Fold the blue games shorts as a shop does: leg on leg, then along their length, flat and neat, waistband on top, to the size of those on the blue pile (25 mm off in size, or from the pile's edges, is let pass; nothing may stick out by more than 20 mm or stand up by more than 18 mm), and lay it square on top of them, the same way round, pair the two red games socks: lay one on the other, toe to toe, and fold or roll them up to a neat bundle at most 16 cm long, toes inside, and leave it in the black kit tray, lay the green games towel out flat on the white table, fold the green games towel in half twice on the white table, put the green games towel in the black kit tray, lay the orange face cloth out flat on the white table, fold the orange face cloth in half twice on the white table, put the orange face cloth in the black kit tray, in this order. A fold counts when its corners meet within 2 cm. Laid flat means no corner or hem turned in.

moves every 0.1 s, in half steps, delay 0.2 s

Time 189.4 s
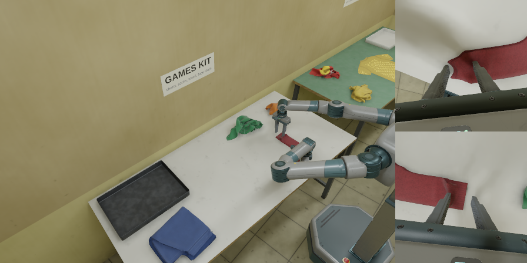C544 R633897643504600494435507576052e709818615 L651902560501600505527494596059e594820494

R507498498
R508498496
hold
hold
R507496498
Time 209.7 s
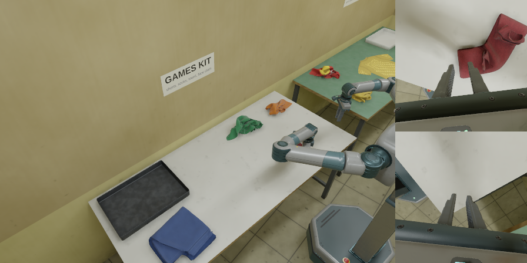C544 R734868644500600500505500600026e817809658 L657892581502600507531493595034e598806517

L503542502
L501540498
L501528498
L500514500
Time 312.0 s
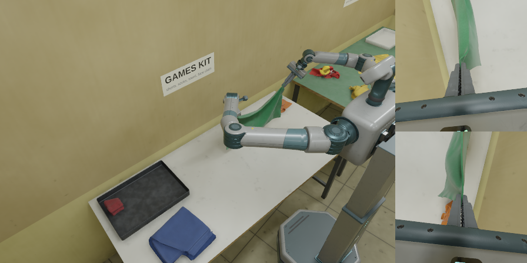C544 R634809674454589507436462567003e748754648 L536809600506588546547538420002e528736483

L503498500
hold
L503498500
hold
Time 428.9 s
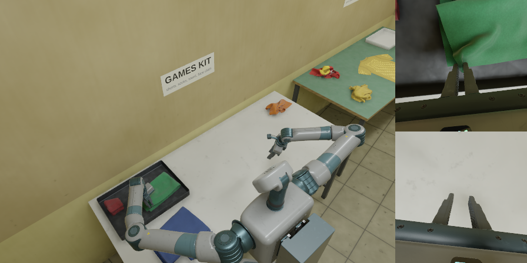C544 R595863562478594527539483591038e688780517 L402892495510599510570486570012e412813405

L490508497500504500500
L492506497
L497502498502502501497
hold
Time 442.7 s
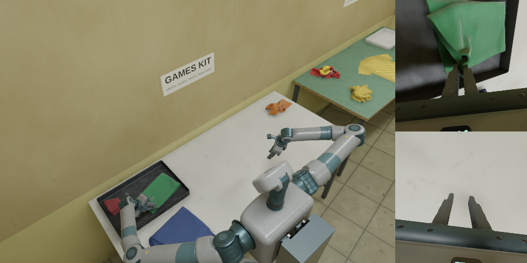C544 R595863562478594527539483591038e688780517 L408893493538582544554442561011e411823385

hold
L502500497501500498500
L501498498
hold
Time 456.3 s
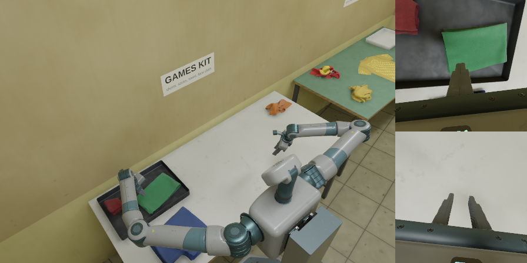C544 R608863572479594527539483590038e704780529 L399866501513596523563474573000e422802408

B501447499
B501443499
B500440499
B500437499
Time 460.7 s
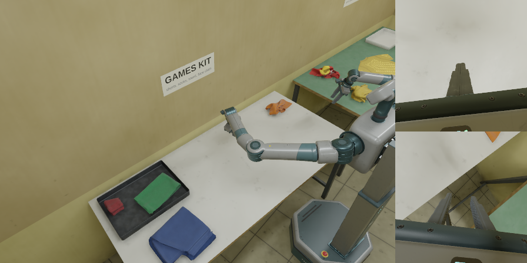C544 R736860691478595521509481598048e830803648 L543866614514597522565474572000e562802518

R423494550503458490500
R424496548503456490500
R426496550503456490500
R427498551503456490500
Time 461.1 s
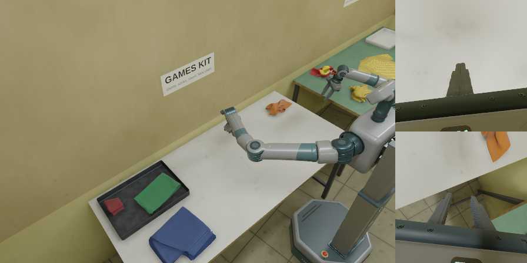C544 R721859701480597515479481596048e809814659 L543866614514596522565474572000e562802518

R429498549503458490500
R429502549502458491500
R431504549502456491500
R434508548502456491500
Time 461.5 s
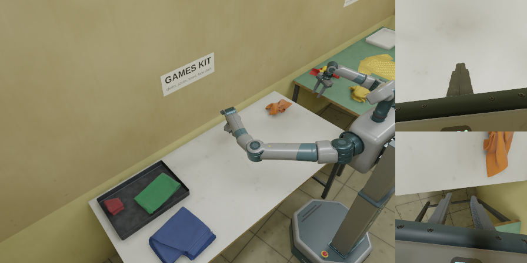C544 R710859709482598511457483589048e795815664 L543866614514596522565474572000e562802518

R434510548503456492500
R437516548503456492500
R437518548503456492500
R440522547504456491500
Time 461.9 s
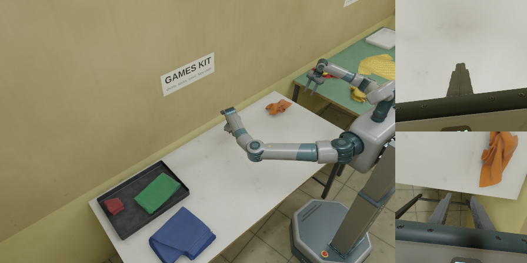C544 R698861718485599506435486575048e778814669 L543866614514596522565474572000e562802518

R440524547504458491500
R443528547503458490500
R443528547502458491500
R449528545503460492500
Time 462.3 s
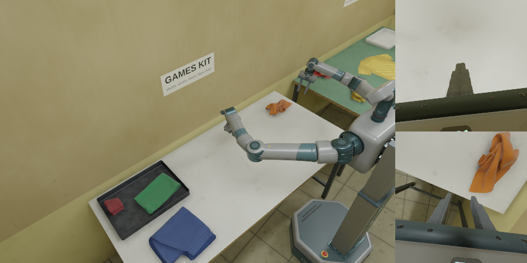C544 R687864726489599503417489555048e761811671 L543866614514596522565474572000e562802518

R456526539502464494500
R469520529504472495500
R481514518502482497500
R493508510504490498500
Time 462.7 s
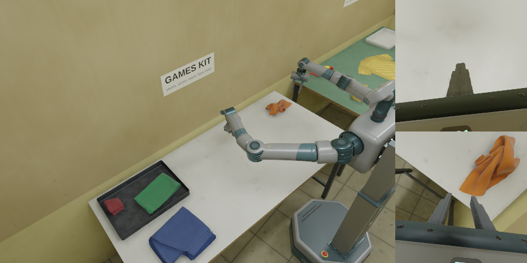C544 R678869734493600500406494534048e739806670 L543867614514596522565474572000e562802518

hold
hold
hold
hold
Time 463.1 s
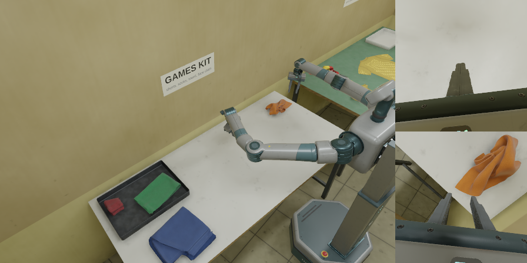C544 R675871737495600501403495525048e730803668 L543866614514596522565474572000e562802518

hold
hold
R506498495
R508498493
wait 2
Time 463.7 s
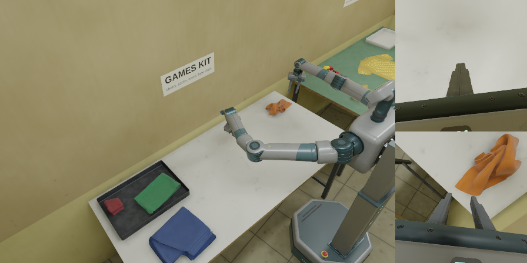C544 R675872737495600501403495525048e731804668 L543866614514596522565474572000e562802518

hold
L501500498
R502506497e484500495 L501506498e503510510
R502520497e484516495 L501520498e503526510
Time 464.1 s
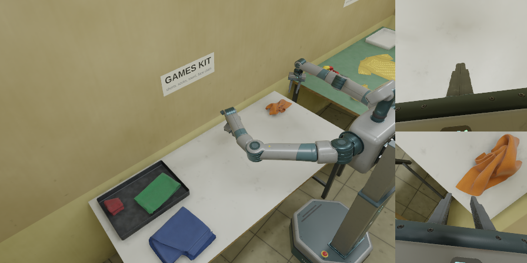C544 R676872737495600501403495525048e732804668 L543867614514596522565474572000e562802518

R504538495e484534495 L504538498e503542510
R504554495e482546494 L503554500e503552510
R504556495e482548494 L503556500e503554510
R502552497e484546495 L501552498e503552510
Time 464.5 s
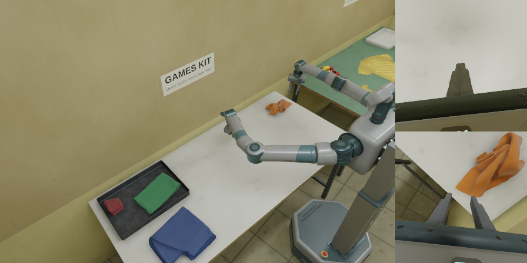C544 R676876737495600501403495525048e731807668 L543871614514596522565474572000e562806518

R502548497e485548496 L501548498e503554510
R504550495e485552496 L502552497e503556510
R504548495e485550496 L502548497e503554510
R504548495e484548495 L503548500e503552510
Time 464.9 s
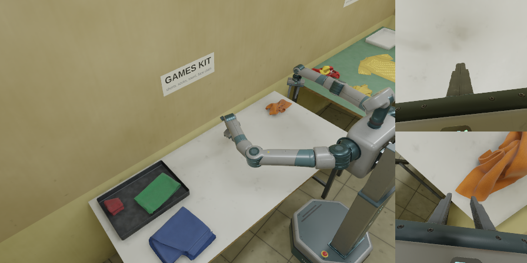C544 R675886737495600501403495525048e731815668 L543881614514596522565474572000e562814518

R502546497e485544496 L503544500e503550510
R504536495e487542498 L503536500e500548510
Re490526500
R502506497 L501506498
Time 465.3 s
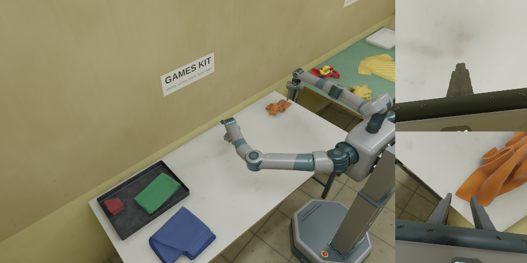C544 R675894737495600501403495525048e731824668 L543889614514596522565474572000e562823518

hold
hold
hold
hold
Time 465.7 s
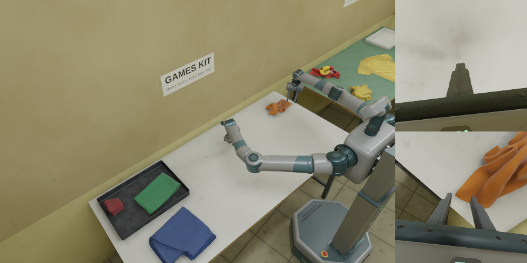C544 R675896737495600501403495525048e731828668 L543891614514596522565474572000e562827518

R504498495
R504502495
R505510494
R505518494
R504522491
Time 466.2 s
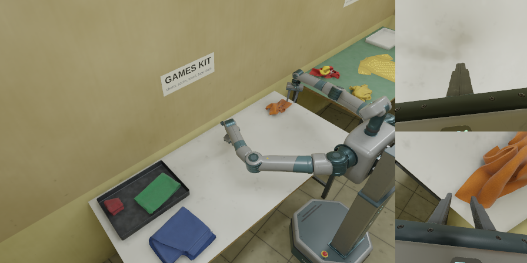C544 R675896737495600501403495525048e731828668 L543891614514596522565474572000e562827518

R504524491
R504524491
R505518494
R504510495
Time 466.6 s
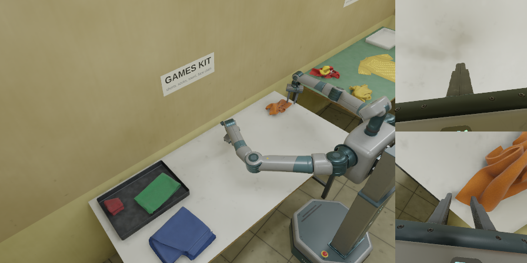C544 R676900736495600501403495525048e732830668 L543891614514596522565474572000e562827518

R504504495500502500500
hold
hold
hold
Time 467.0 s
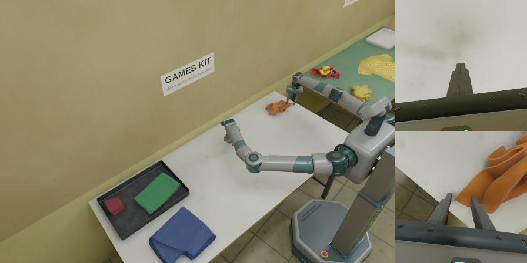C544 R676902736495600502403495526048e733831668 L543891614514596522565474572000e562827518

R501502496500500500497
R500502497500500500508
R498502496500500500497
R497502498
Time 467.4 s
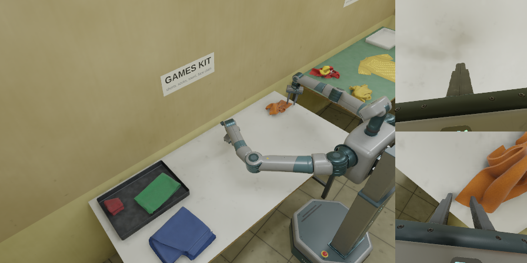C544 R676902736495600502404494526045e733832668 L543891614514596522565474572000e562827518

R498502496498500499497
R497502498
R498502496498500499497
R497502498
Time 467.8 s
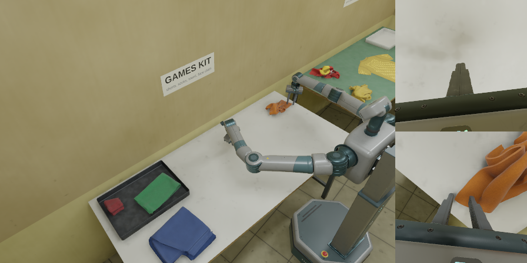C544 R675902736495600501404494526039e731831667 L543891614514596522565474572000e562827518

R498502496500500500497
R497502498
R498502496500500500497
R497502498
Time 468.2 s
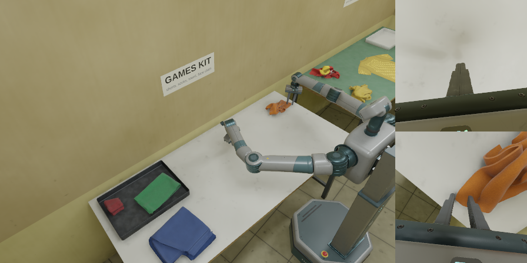C544 R674902736495600501404495526032e728830667 L543891614514596522565474572000e562827518

R498502496501500498497
R497502498
R498502496500500500497
R498502496500500500500
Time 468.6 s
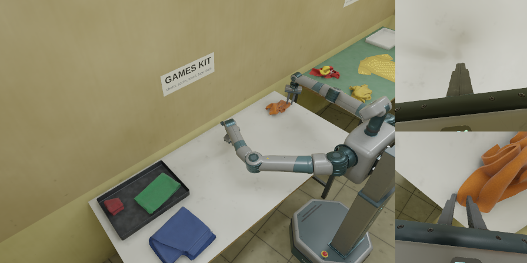C544 R673902737495600501404495526026e726829666 L543891614514596522565474572000e562827518

R498502496500500500497
R498502496
R498502496500500500497
hold
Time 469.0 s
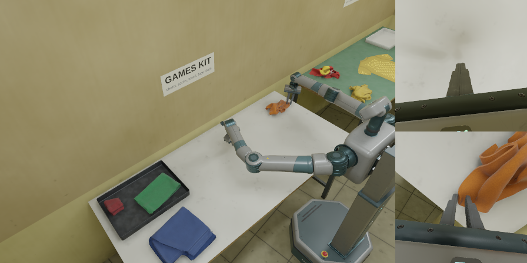C544 R672902737495600501404495526020e723828665 L543891614514596522565474572000e562827518

R499502494500500500497
hold
R502502494501500498497
hold
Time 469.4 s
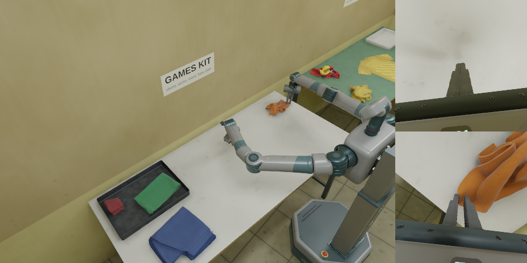C544 R671902737495600501404495526014e719826664 L543891614514596522565474572000e562827518

R505502494500500500497
R506504492500500500500
R508504493500500500497
hold
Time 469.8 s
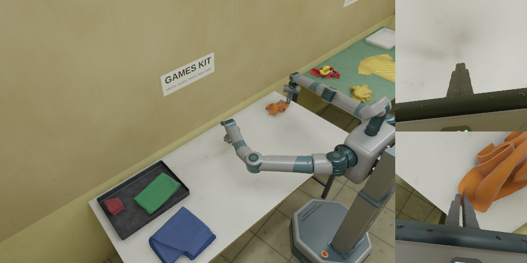C544 R670902737495600501404495526007e717825663 L543891614514596522565474572000e562827518

hold
R510498490
R514494488
R518488486500500500506
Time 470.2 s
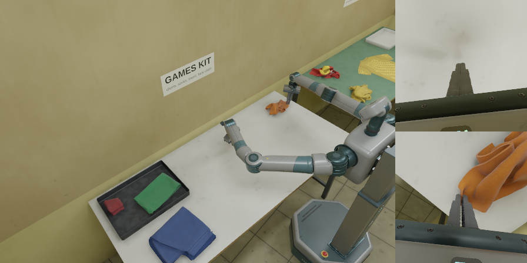C544 R670901737495600501404495526004e717825663 L543891614514596522565474572000e562827518

R519484484
R518480483
R516482485
hold
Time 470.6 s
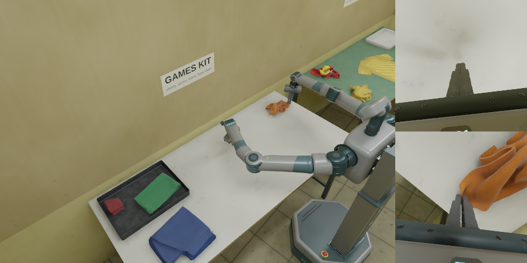C544 R672900736495600502404495526005e726829666 L543891614514596522565474572000e562827518

hold
R504496495
hold
hold
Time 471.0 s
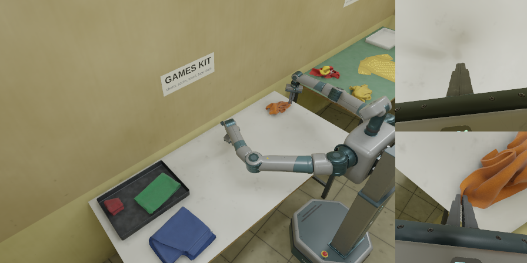C544 R674898735495600501404495526005e732830668 L543891614514596522565474572000e562827518

hold
R502494497 L503494500
R502484497e485482496 L503484500e503486510
R502468497e485466496 L503466500e503470510
R502448497e487450498 L501448498e501454508
R504440495e487448498 L502440497e501452508
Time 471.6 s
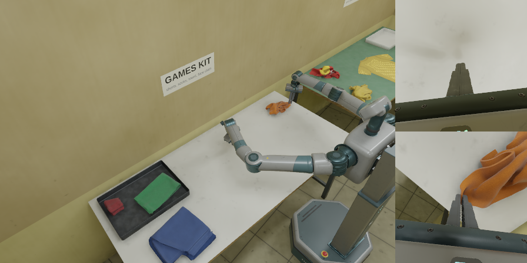C544 R674897735495600501404495526005e732829668 L543890614514596522565474572000e562826518

R504440495e487446498 L502440497e503450510
R504442495e485444496 L503440500e503448510
R502446497e484442495 L503444500e503448510
R502444497e484442495 L503444500e503448510
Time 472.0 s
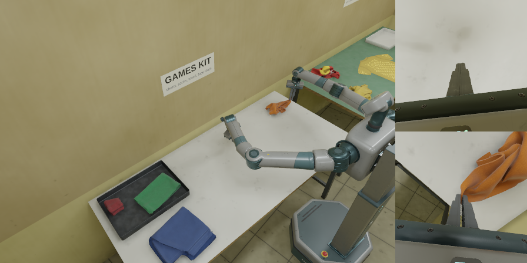C544 R674886735495600501404495526005e732819668 L543879614514596522565474572000e562816518

R502442497e485442496 L501444498e503446510
R502444497e485444496 L501446498e503448510
R504448495e485446496 L501446498e503450510
R504454495e484448495 L504452498e503454510
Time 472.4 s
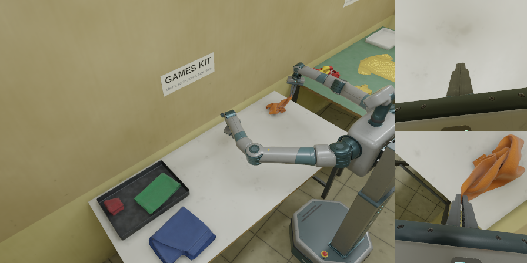C544 R674878735495600501404495526005e732812668 L543871614514596522565474572000e562809518

R502464497e482456494 L504464498e503462510
Re482470494
L501492498
hold
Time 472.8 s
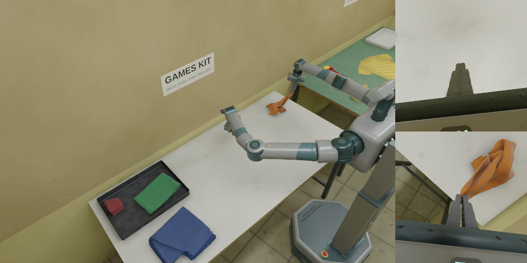C544 R674871735495600501404495526005e732803668 L543864614514596522565474572000e562800518

hold
hold
hold
hold
R504490491500500503500 L507494498501500498540
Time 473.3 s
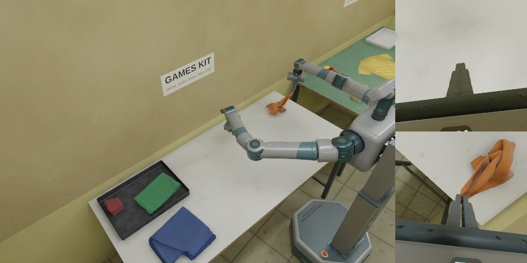C544 R673871735495600501404495526005e732802668 L543864614514596522565474572000e562799518

R504482485502500504500 L512494497501500498540
R505466476503500510500 L524490495505498496540
R505452466502502514500 L532486494509498494516
R505436454503502520500 L542482491510496493500
R503426445503502522500 L547480490512496491500
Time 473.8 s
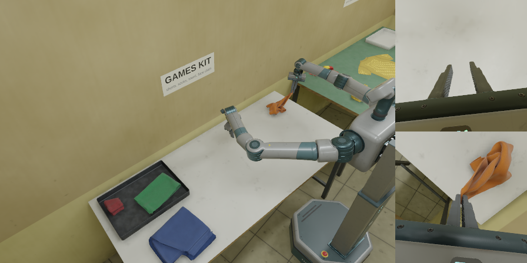C544 R673869733493600503404493526005e737803669 L544863614515596523564473572043e562799516

R501422441505500524500 L550478490513496490500
R500422440504500525500 L552478491513496490500
R495420439502502524500 L553480489511496488500
R494422438503502522500 L552478491514496488500
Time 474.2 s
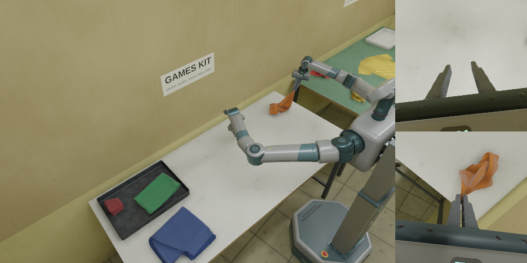C544 R674857725482598506405481526005e754806671 L552860613518594530561465571050e561800509

R491420438503502522500 L550478490514498488500
R489420437504502521500 L551478488514498488500
R488418436503502520500 L551478488513496490500
R486420435503502520500 L553478489513496490500
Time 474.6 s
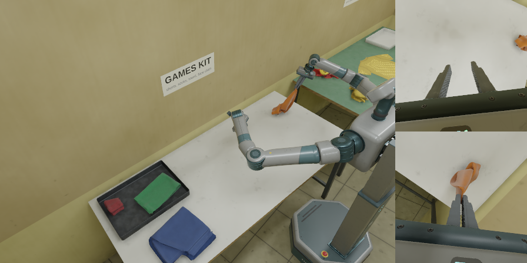C544 R673845716469595510409468526005e766806671 L560857611524590537557456569050e560802502

R485422436503502522500 L552480491513496490500
R483424435503502522500 L552478491514498488500
R483426432504502521500 L552478491514498488500
R484428431503502520500 L551478488512496487500
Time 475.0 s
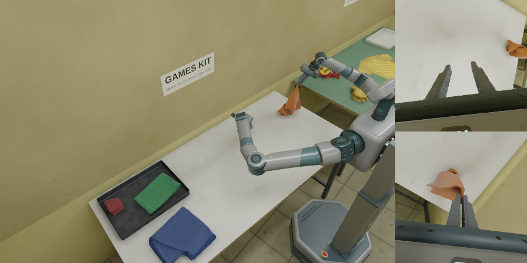C544 R670830704457589513415455527005e773806671 L569853609528584545552447567050e560803493

R483432430503502520500 L551476488513496490500
R482438427503502520500 L551478488513496490500
R483442425504502518500 L552478491513498490500
R486446422502502517500 L552478491513496490500
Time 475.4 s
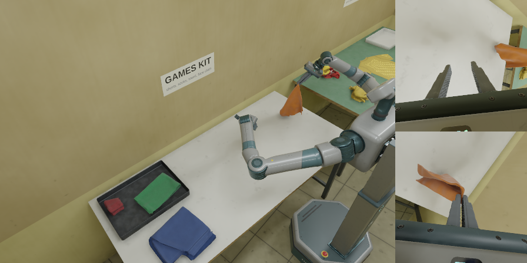C544 R667819694448584516420446527005e775805671 L577850608532580551547439564050e561804488

R485448419504502515500 L552478491513496490500e503498472
R485450419502502514500 L551478488514496488500
R485452416502500514500 L551478488514498488500
R484456414502500514500 L551476488514498488500
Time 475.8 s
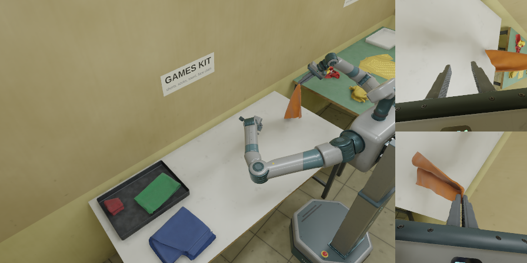C544 R663809679440577519427437527005e774804671 L586847606536573559542431560050e562804481

R484458411502502514500 L550476490513496490500
R484460411502502514500 L550478490511496488500
R484464414503502512500 L547480490512496491500
R487472423502500511500 L542480491512498491500
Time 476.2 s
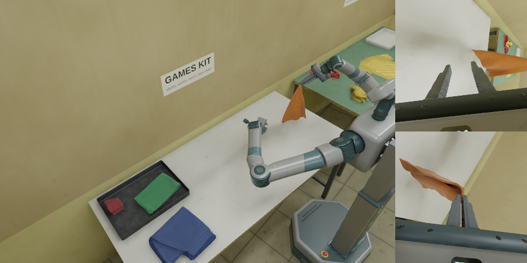C544 R660802665434572521433431526005e769803672 L594843605539566565536424555050e563804475

R491480441501500508500 L533484492
R495486459501500506500 L524488495506500495500
R498492479
R500496490
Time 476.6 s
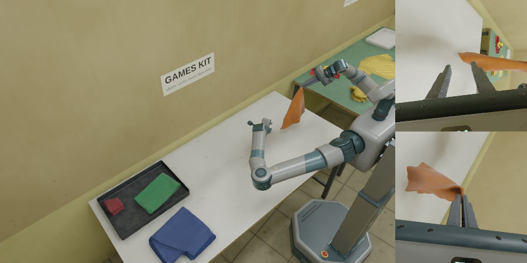C544 R658798653430568523437427526005e764801672 L601840603541560569531420551050e563804472

hold
hold
hold
hold
